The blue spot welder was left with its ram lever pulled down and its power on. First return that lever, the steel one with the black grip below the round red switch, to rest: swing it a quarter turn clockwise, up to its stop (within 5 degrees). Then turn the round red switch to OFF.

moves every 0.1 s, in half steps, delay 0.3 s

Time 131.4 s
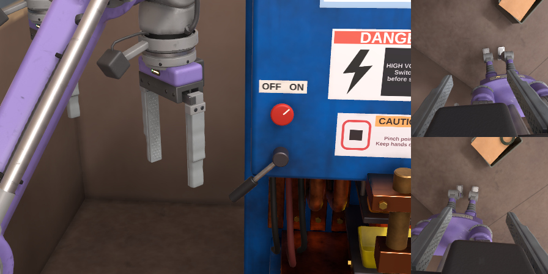C524 R489590429500600500562500421080e437587376 L440591486500600500562500422080e380586442

hold
R501502503
R501504506503500499500
R504510512507500500500
R506516516510500499500
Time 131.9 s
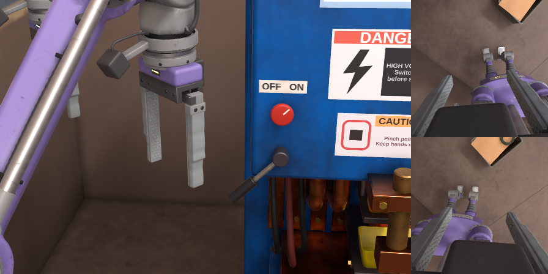C524 R489590429500600500562500421080e437587376 L440591486500600500562500422080e380586442

R507522526515500498500
R506528535518500497496
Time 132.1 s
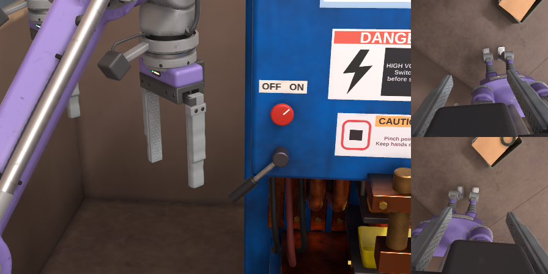C524 R489591429500600502562501421080e437587376 L440591486500600500562500422080e380586442

R511536545524500496500
R516540553528500497494
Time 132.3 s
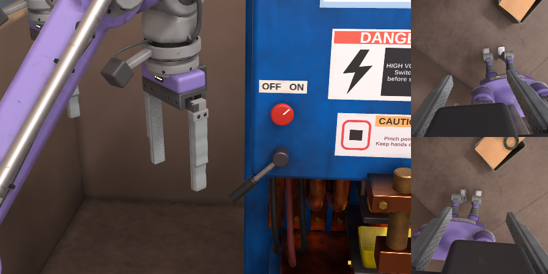C524 R490593432501600506562504422080e435587374 L440591486500600500562500422080e380586442

R520544558531500496500
R520548562534500495500
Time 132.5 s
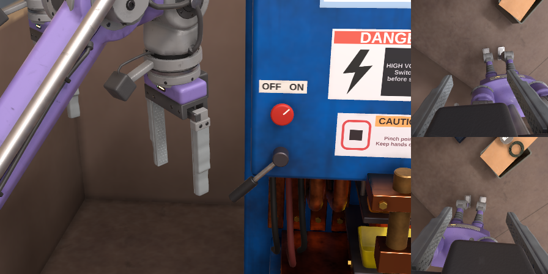C524 R491597436502599513562509422079e432586371 L440591486500600500562500422080e380586442

R519548567535500496500
R519548567537500495496
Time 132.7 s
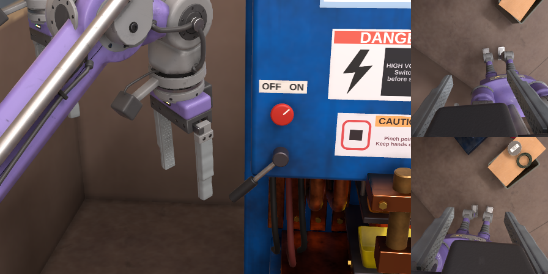C524 R493601442503597524562517423074e428585367 L440591486500600500562500422080e380586442

R517548566537500495500
R517544566535500496500
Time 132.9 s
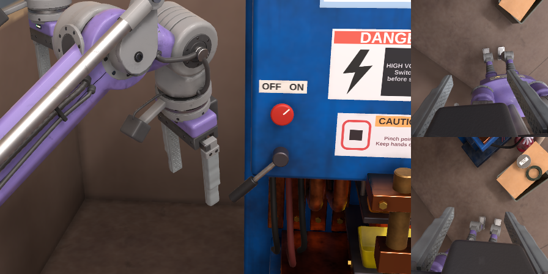C524 R495607449504593536563525426074e424585364 L440591486500600500562500422080e380586442

R517542566535500496500
R517546566535500496496
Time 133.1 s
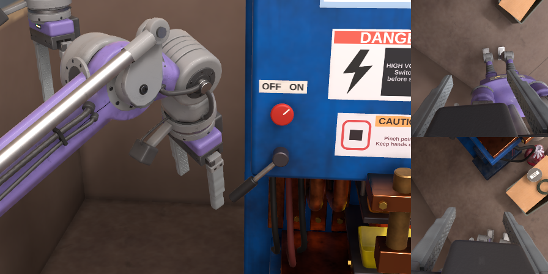C524 R497612456506588548563534430070e421585362 L440591486500600500562500422080e380586442

R520548565535500496500
R521548563534500495500
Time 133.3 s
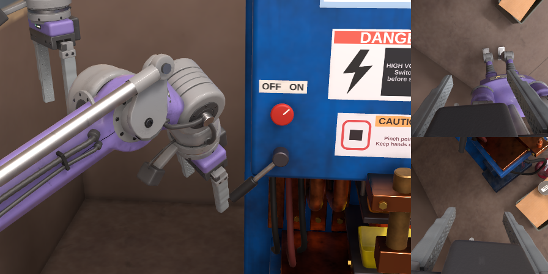C524 R499616463507581559564542435070e419585360 L440591486500600500562500422080e380586442

R521548563535500494500
R520548562537500495496
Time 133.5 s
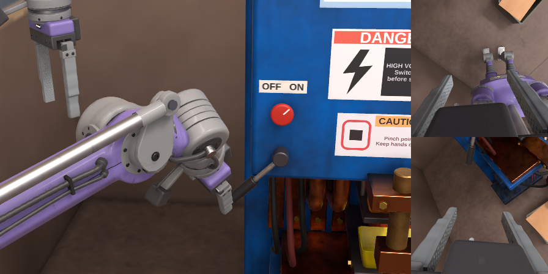C524 R501622470508572569564549441066e418585359 L440591486500600500562500422080e380586442

R518546561535500496500
R516544560534500495500
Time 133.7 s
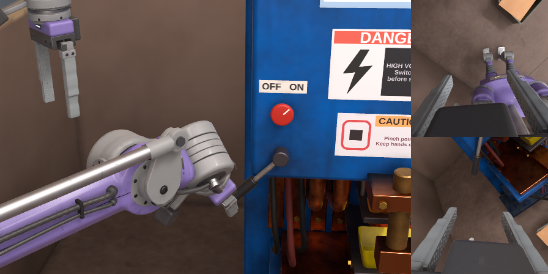C524 R503627477509563577565555448066e419585360 L440591486500600500562500422080e380586442

R518544561534500495500
R519546564535500496496
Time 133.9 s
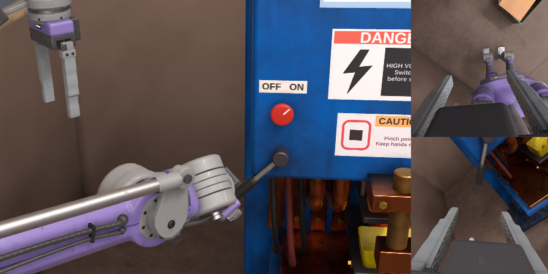C524 R505632483510551585566560455062e421585361 L440591486500600500562500422080e380586442

R517544558533500497500
R514542552531500496500
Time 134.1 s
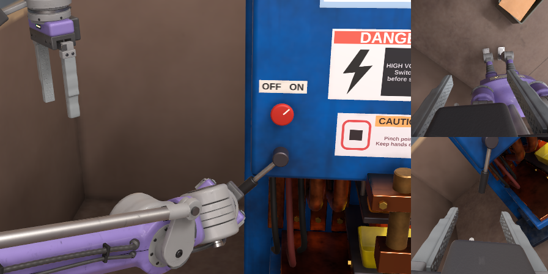C524 R507637490511540591567564463062e425585365 L440591486500600500562500422080e380586442

R513538546528500497500
R516534541525500497500
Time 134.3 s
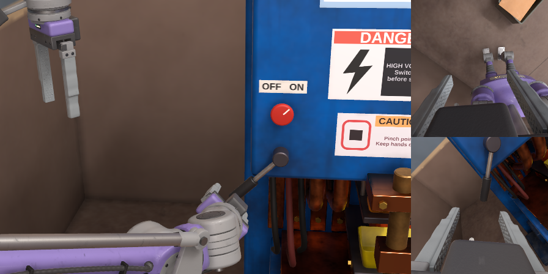C524 R509642497512528595568568472058e431586370 L440591486500600500562500422080e380586442

R516528534520500498500
R511522528515500498500
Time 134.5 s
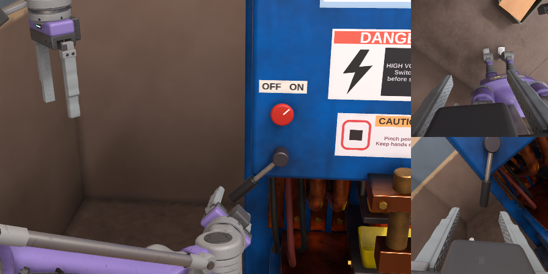C524 R510646502512516598569569480058e437587376 L440591486500600500562500422080e380586442

R504514519510500499500
R501508513506500499500
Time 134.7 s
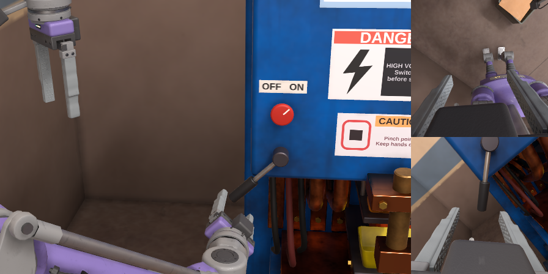C524 R512649506512507599570570486058e444590383 L440591486500600500562500422080e380586442

R501504506503500499500
R501502503
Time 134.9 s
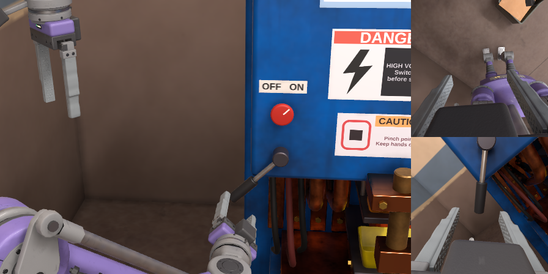C524 R513652509512502599570571490058e448592387 L440591486500600500562500422080e380586442

hold
hold
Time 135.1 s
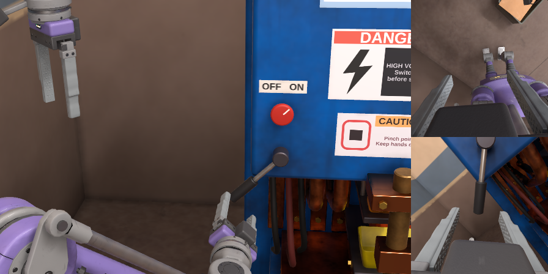C524 R513652510512500599570570491058e450593389 L440591486500600500562500422080e380586442

hold
R502500504
R502500511
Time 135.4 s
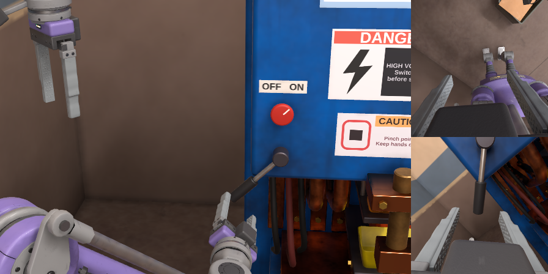C524 R513652510512500599570571491058e450594390 L440591486500600500562500422080e380586442

R504498524
R505498534
R502498537
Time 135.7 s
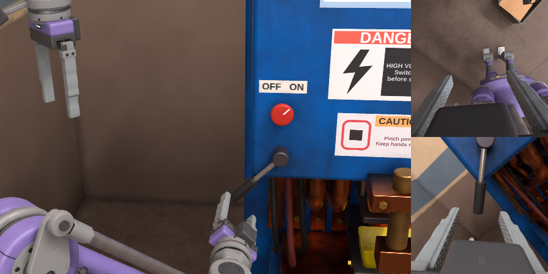C524 R513652511512500599570571491058e450594390 L440591486500600500562500422080e380586442

R502500537
R504498535
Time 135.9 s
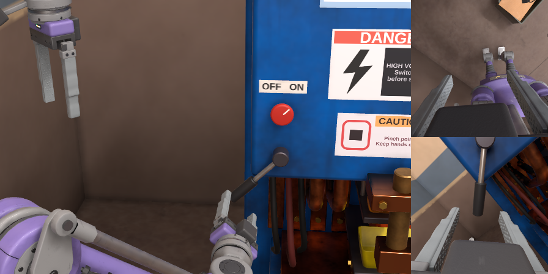C524 R514652513512500599570571491058e451594391 L440591486500600500562500422080e380586442

R505498534
R505500534
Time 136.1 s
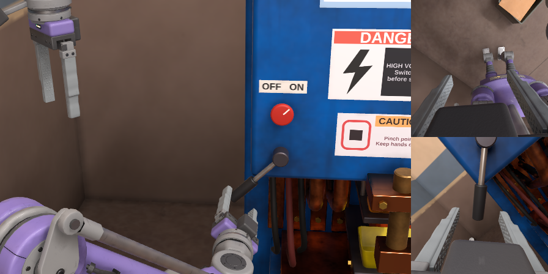C524 R514652517512500599570571491058e452595393 L440591486500600500562500422080e380586442

R506500532
R506500525
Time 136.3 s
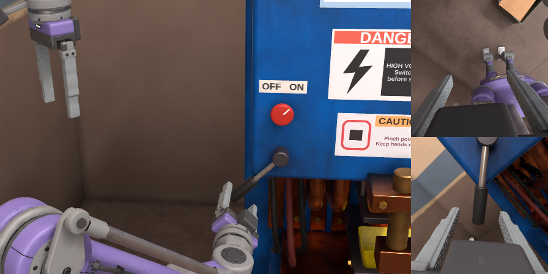C524 R515652521512500599570571491058e452597395 L440591486500600500562500422080e380586442

R504500517
R502500508
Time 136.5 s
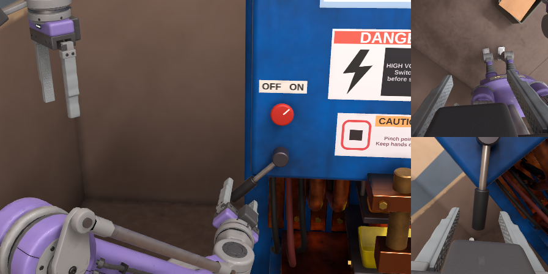C524 R515652524512500599570571491058e453598397 L440591486500600500562500422080e380586442

hold
hold
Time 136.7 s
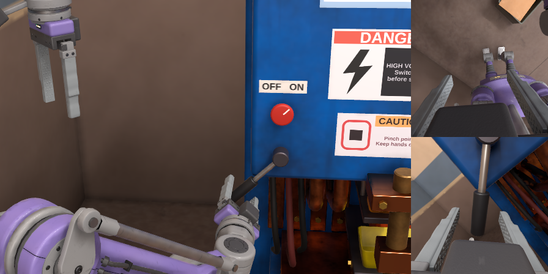C524 R516652527512500599570571491058e454599398 L440591486500600500562500422080e380586442

R500500500500500500492
hold
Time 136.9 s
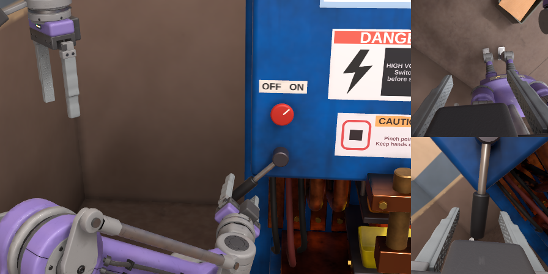C524 R516652528512500599570571491058e454599399 L440591486500600500562500422080e380586442

hold
hold
R500500500500500500492
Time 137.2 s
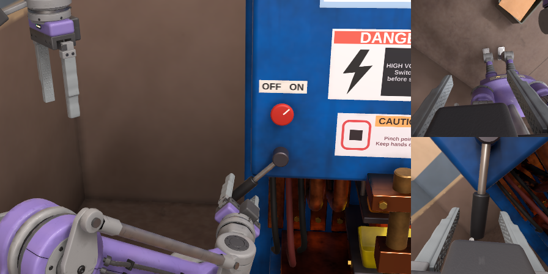C524 R516652529512500599570571491058e454599399 L440591486500600500562500422080e380586442

hold
R500500500500500500492
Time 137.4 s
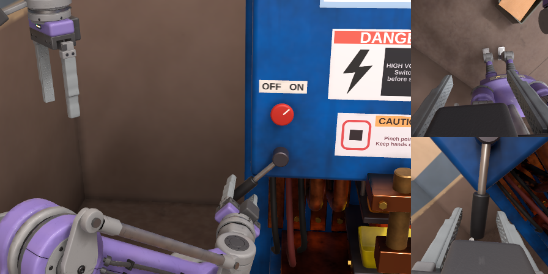C524 R516652529512500599570571491050e454599399 L440591486500600500562500422080e380586442

hold
R500500500500500500492
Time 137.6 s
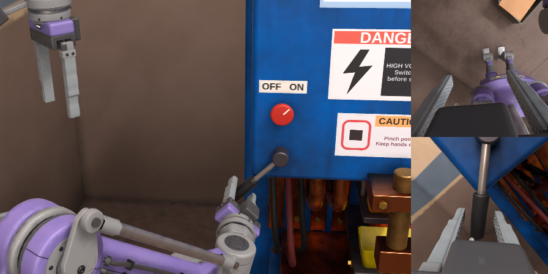C524 R516652529512500599570571491042e454599399 L440591486500600500562500422080e380586442

hold
R500500500500500500492
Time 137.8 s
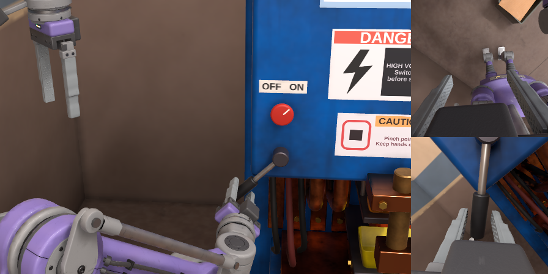C524 R516652529512500599570571491034e454599399 L440591486500600500562500422080e380586442

hold
R500502500500500500492
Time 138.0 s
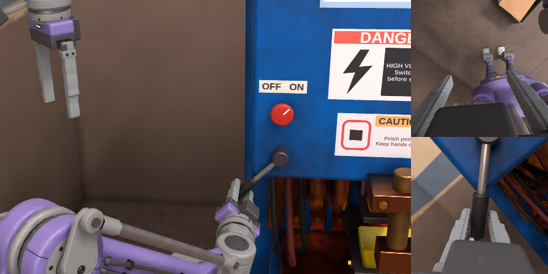C524 R516652529512500599570571491026e454599399 L440591486500600500562500422080e380586442

hold
R500502500500500500492
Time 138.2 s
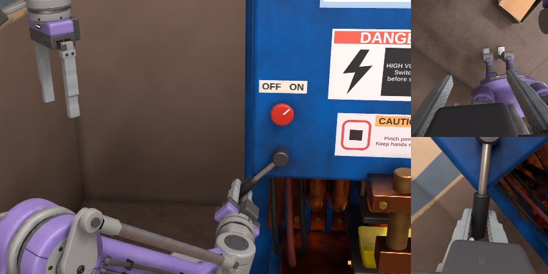C524 R516652529512500599570571491022e454599399 L440591486500600500562500422080e380586442

hold
hold
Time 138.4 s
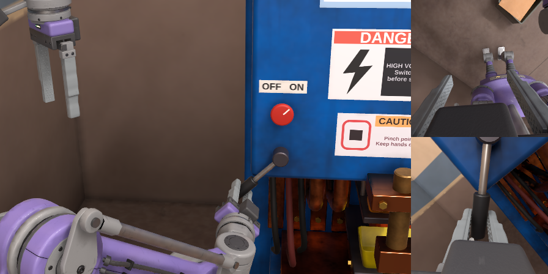C524 R516652529512500599570571491022e454599399 L440591486500600500562500422080e380586442

hold
R497500501501500503500
R496496500500500507500
R494492501501500510500
R492490502500500514500
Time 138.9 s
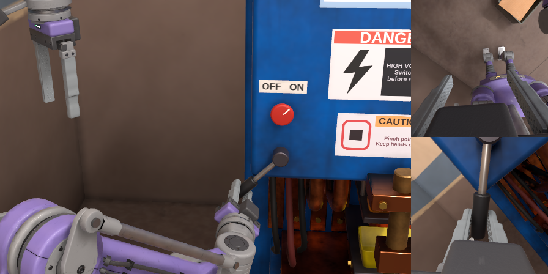C524 R516652529512500599570571492021e454599399 L440591486500600500562500422080e380586442

R489488502501500517500
R489486502502500520500
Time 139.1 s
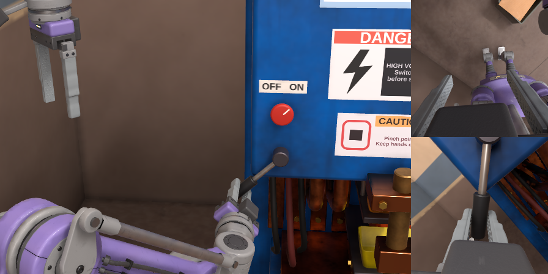C524 R515651529512500599568573492021e454599399 L440591486500600500562500422080e380586442

R489482502502500523500
R488478504503500528500
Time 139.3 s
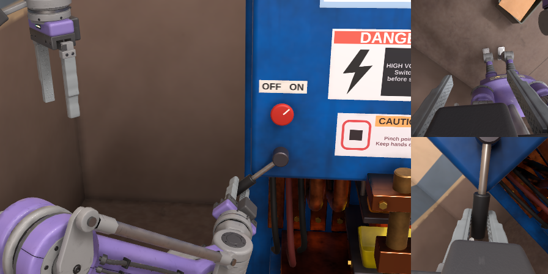C524 R514650529512500599564577492021e453599398 L440591486500600500562500422080e380586442

R488476504504500531500
R491474504504500531500
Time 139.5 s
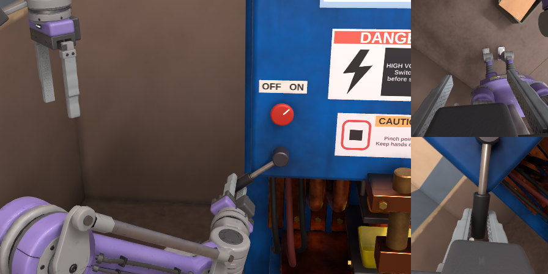C524 R513649529512500599558581493021e452598397 L440591486500600500562500422080e380586442

R492474502504500531500
R494474501504502531500
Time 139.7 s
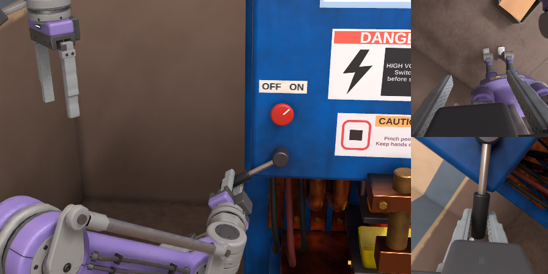C524 R511646529512500599549587494021e451597396 L440591486500600500562500422080e380586442

R496476502504502531500
R499474502504500531500
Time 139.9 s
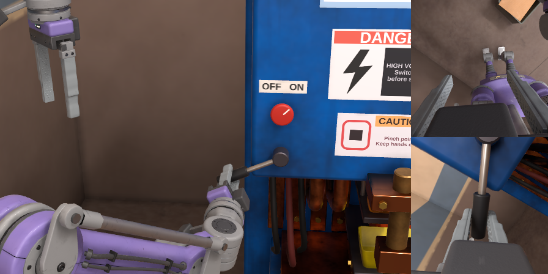C524 R510643529512500599538592495021e450596395 L440591486500600500562500422080e380586442

R501472503504500531500
R502470501504502531500
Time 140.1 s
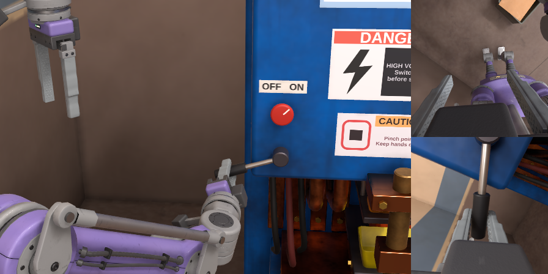C524 R509640529512500599527596496022e449595394 L440591486500600500562500422080e380586442

R503470499504502531500
R504470500504502531500
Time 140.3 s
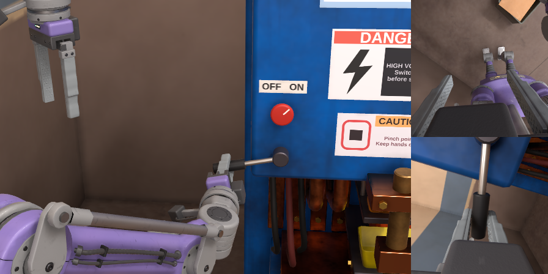C524 R508638529511500599516599498022e448594393 L440591486500600500562500422080e380586442

R504470500504500531500
R507470500504500531500
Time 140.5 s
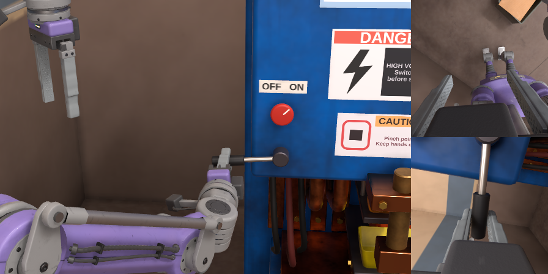C524 R508634529512501599505600499022e447593391 L440591486500600500562500422080e380586442

R509472501505500529500
R512474500505502529500
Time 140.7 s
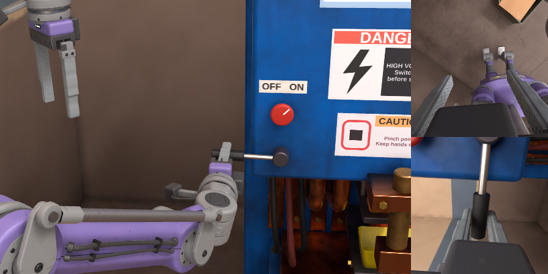C524 R508631529512501599493600500022e446593390 L440591486500600500562500422080e380586442

R513474501504502531500
R516474501504502531500
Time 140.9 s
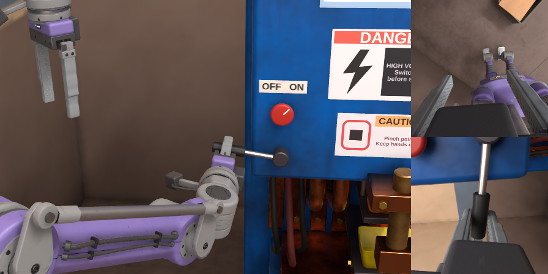C524 R509628529511501599481598501022e445592389 L440591486500600500562500422080e380586442

R516474501504502531500
R519476500504502531500
